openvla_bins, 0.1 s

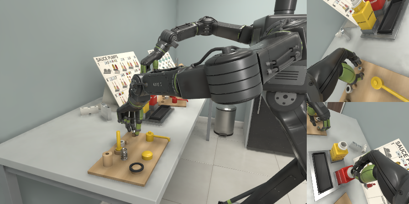R -18 -110 1024, -1 95 31, -92 12 -37, 4, tips 16 35 125, 23 56 126, 6 53 126, -10 43 56, -22 42 51. L -72 103 775, 0 95 31, 54 26 -80, 26, tips 15 -26 124, 23 -67 125, 6 -67 125, -10 -40 66, -21 -39 59. Base. Camera 372, 0 -95 -31

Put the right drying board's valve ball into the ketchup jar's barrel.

128 128 128 128 128 128 10 128 126 128 128 130 128 128 130 128 128 128 128 128 128 128 128 128 128 128 128 128 48 128 128 128 128 128 128 128 129 128 128 128 128 128 128 128 128 128 128
